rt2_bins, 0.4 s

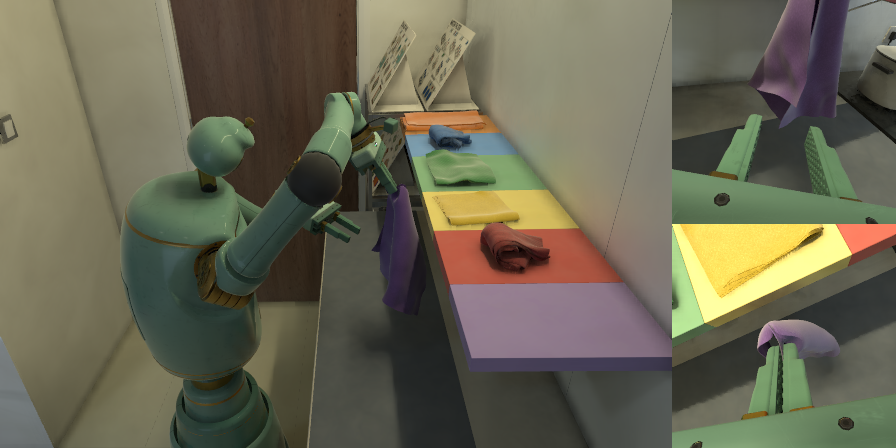R 476 -155 1284, 46 -25 -85, -53 -85 -4, 2. L 420 -29 1103, 58 -77 -28, -80 -60 -1, 40. Base. Camera 32 -1098 1767, 27 83 -49, 94 -33 -3

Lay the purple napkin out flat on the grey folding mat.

0 128 128 128 128 128 130 248 128 109 128 133 120 138 162 128 128 128
